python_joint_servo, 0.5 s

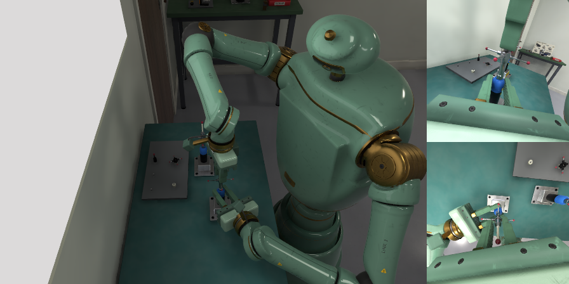R joints 126 12 -107 104 -92 89 -118, 406 -5 173, 0 0 -100, -7 -100 0, 20. L joints 29 35 -43 114 117 -47 131, 406 -7 92, 8 -99 -10, -100 -8 0, 24. Torso joints 312. Base. Camera 665 535 895, -29 -65 -70, -91 41 -1
right.servo_j([2.192, 0.218, -1.867, 1.816, -1.604, 1.547, -2.058])
right.gripper.move(0.020)
left.servo_j([0.514, 0.609, -0.743, 1.990, 2.045, -0.818, 2.279])
left.gripper.move(0.024)
torso.move(0.312)
base.move(0.000, 0.000, 0.000)

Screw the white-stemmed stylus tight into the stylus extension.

right.servo_j([2.191, 0.222, -1.869, 1.820, -1.602, 1.540, -2.742])
right.gripper.move(0.009)
left.servo_j([0.514, 0.608, -0.743, 1.989, 2.044, -0.818, 2.279])
left.gripper.move(0.000)
